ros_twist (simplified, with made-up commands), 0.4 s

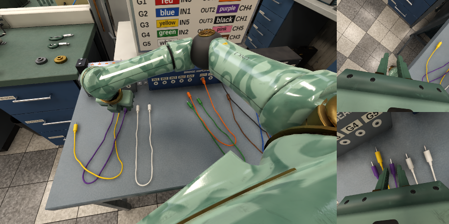R 532 -104 23, 26 -22 -94, -63 -78 1, 23. L 466 317 152, 33 1 -94, 1 -100 0, 23. Base. Head -35 53. Camera 140 -42 473, 49 -34 -80, -57 -82 0

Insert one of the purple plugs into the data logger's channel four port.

right_twist: {linear: {x: 0.004, y: -0.002, z: -0.015}, angular: {x: 0.01, y: 0.00, z: 0.00}}
right_gripper: {position: 0.023}
left_twist: {linear: {x: 0.000, y: 0.000, z: 0.000}, angular: {x: 0.00, y: 0.00, z: 0.00}}
left_gripper: {position: 0.023}
cmd_vel: {linear: {x: 0.000, y: 0.000}, angular: {z: 0.000}}
head: {pan: 0.00, tilt: 0.00}
